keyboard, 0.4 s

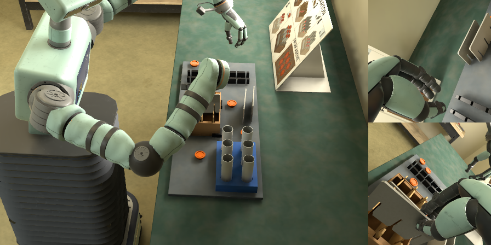R 58 987 1172, 0 100 7, 7 -7 100, 0, tips 13 33 104, 20 44 105, 6 45 105. L 155 972 1436, 0 100 0, -85 0 53, 13, tips 12 -26 105, 20 -51 105, 6 -52 106. Base. Camera 1146, -1 68 73, 100 2 0

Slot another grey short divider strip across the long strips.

R> a1 i2 e2 thumb 1 1 0 middle -1 -1 -1
